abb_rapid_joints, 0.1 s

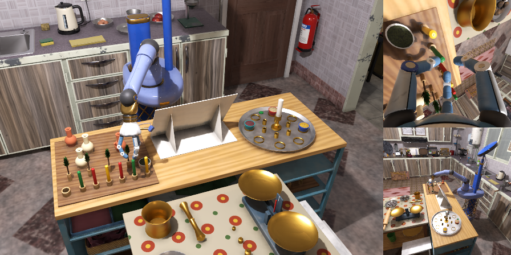R joints 7 55 -28 62 36 45 5, 722 -248 148, 42 -12 -90, 62 -69 38, 31, tips 0 -24 146, 20 11 146, -20 12 146. Torso joints 591. Base. Camera 1939 -400 1176, -76 27 -59, 33 94 0
MoveAbsJ [7.4,54.6,-28.3,61.8,35.8,44.8,5.1], vmax, fine, tool0;
g_MoveTo 31.3;
Set_thumb [0.0,-24.0,146.2];
Set_index [20.3,11.5,146.1];
Set_middle [-20.4,11.9,146.2];
Set_torso [591.0];
Set_base [0.0,0.0,0.0];

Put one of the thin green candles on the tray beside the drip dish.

MoveAbsJ [7.4,54.7,-28.2,62.2,35.9,44.3,5.0], vmax, fine, tool0;
g_MoveTo 32.1;
Set_thumb [0.0,-24.3,146.3];
Set_index [20.5,12.2,146.7];
Set_middle [-20.8,12.0,146.4];
Set_base [0.0,-0.2,0.0];
